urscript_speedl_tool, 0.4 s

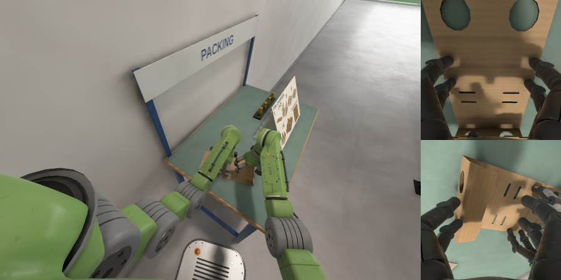R 187 680 380, -14 99 8, -99 -13 -7, 84, tips 19 -50 147, 18 50 147, -18 50 147, -18 -53 146. L 87 734 429, 0 100 0, 28 0 96, 105, tips 19 61 147, 18 -60 146, -18 -62 146, -18 61 147. Base. Head 14 50. Camera 751, 0 77 64, 100 0 0

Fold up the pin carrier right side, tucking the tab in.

speedl(in_tool([-0.013, -0.046, -0.024, -0.04, 0.05, 0.51]), a=5) # right
rq_move(83) # right
set_thumb([0.000, 0.000, 0.000]) # right
set_index([0.000, 0.000, 0.000]) # right
set_middle([0.000, 0.000, 0.000]) # right
set_ring([0.000, 0.005, 0.002]) # right
speedl(in_tool([0.000, 0.000, 0.000, 0.00, 0.00, 0.00]), a=5) # left
rq_move(73) # left
set_thumb([0.000, 0.000, 0.000]) # left
set_index([0.000, 0.000, 0.000]) # left
set_middle([0.000, 0.003, 0.000]) # left
set_ring([0.000, -0.003, -0.001]) # left
set_base([0.000, 0.000, 0.000])
set_head([0.00, 0.00])
